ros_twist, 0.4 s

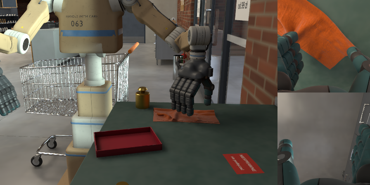R 662 -242 77, 0 0 -100, 0 100 0, 156, tips 0 -96 181, 43 93 184, 14 93 184, -14 93 184, -43 93 184. L 530 550 58, 0 0 -100, -65 76 0, 118, tips 0 73 180, 43 -70 183, 14 -70 183, -14 -70 183, -43 -70 183. Camera 1566 424 401, -96 -9 -28, -9 100 -1

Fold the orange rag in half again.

right_twist: {linear: {x: 0.000, y: 0.000, z: 0.000}, angular: {x: 0.00, y: 0.00, z: 0.00}}
right_gripper: {position: 0.156}
right_thumb: {thumb_x: 0.000, thumb_y: 0.000, thumb_z: 0.000}
right_index: {index_x: 0.000, index_y: 0.000, index_z: 0.000}
right_middle: {middle_x: 0.000, middle_y: 0.000, middle_z: 0.000}
right_ring: {ring_x: 0.000, ring_y: 0.000, ring_z: 0.000}
right_little: {little_x: 0.000, little_y: 0.000, little_z: 0.000}
left_twist: {linear: {x: -0.003, y: -0.039, z: 0.001}, angular: {x: -0.01, y: 0.02, z: 1.83}}
left_gripper: {position: 0.118}
left_thumb: {thumb_x: 0.000, thumb_y: 0.000, thumb_z: 0.000}
left_index: {index_x: 0.000, index_y: 0.000, index_z: 0.000}
left_middle: {middle_x: 0.000, middle_y: 0.000, middle_z: 0.000}
left_ring: {ring_x: 0.000, ring_y: 0.000, ring_z: 0.000}
left_little: {little_x: 0.000, little_y: 0.000, little_z: 0.000}
